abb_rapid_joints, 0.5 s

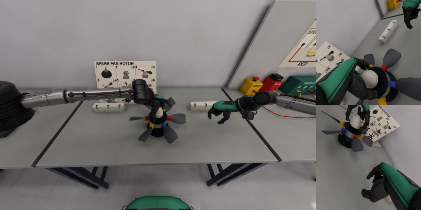R joints 110 78 -124 106 106 -37 -28, 468 -299 102, -1 0 -100, 70 71 -1, 20, tips 15 23 124, 16 71 126, 6 44 74, -10 40 66, -21 39 60. L joints 89 35 -96 109 52 -62 61, 487 0 136, -1 -1 -100, -91 41 0, 68, tips 15 -5 125, 24 -88 126, 6 -88 126, -10 -41 66, -21 -39 59. Torso joints 296. Base. Head 0 39. Camera 117 0 536, 73 0 -69, 0 -100 0
T_ROB_R: MoveAbsJ [109.7,77.8,-123.8,106.1,105.6,-37.3,-28.3], vmax, fine, tool0;
T_ROB_R: g_MoveTo 19.6;
T_ROB_R: Set_thumb [15.1,22.7,124.5];
T_ROB_R: Set_index [15.6,70.7,125.7];
T_ROB_R: Set_middle [6.0,43.8,74.0];
T_ROB_R: Set_ring [-9.6,40.1,66.0];
T_ROB_R: Set_little [-21.0,38.8,59.7];
T_ROB_L: MoveAbsJ [89.4,35.1,-95.7,109.4,52.0,-61.6,60.7], vmax, fine, tool0;
T_ROB_L: g_MoveTo 68.1;
T_ROB_L: Set_thumb [14.7,-5.3,124.7];
T_ROB_L: Set_index [23.8,-88.3,125.8];
T_ROB_L: Set_middle [6.5,-88.4,125.6];
T_ROB_L: Set_ring [-10.0,-40.6,65.6];
T_ROB_L: Set_little [-21.3,-38.6,59.3];
Set_torso [295.8];
Set_base [0.0,0.0,0.0];
Set_head [0.1,39.0];

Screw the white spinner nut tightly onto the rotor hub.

T_ROB_R: MoveAbsJ [109.8,77.9,-123.7,106.2,105.6,-37.3,-28.3], vmax, fine, tool0;
T_ROB_R: Set_thumb [15.3,22.4,123.8];
T_ROB_R: Set_index [15.5,70.8,125.0];
T_ROB_R: Set_middle [6.0,44.0,73.7];
T_ROB_R: Set_ring [-9.6,40.3,65.9];
T_ROB_R: Set_little [-20.7,38.7,59.7];
T_ROB_L: MoveAbsJ [86.2,17.6,-92.2,99.0,47.4,-100.2,110.3], vmax, fine, tool0;
T_ROB_L: g_MoveTo 68.2;
T_ROB_L: Set_thumb [14.7,-5.4,124.7];
T_ROB_L: Set_index [23.8,-88.5,125.8];
T_ROB_L: Set_middle [6.4,-87.8,125.8];
T_ROB_L: Set_ring [-10.1,-40.1,66.0];
T_ROB_L: Set_little [-21.0,-38.6,59.3];
Set_base [0.0,0.1,0.0];
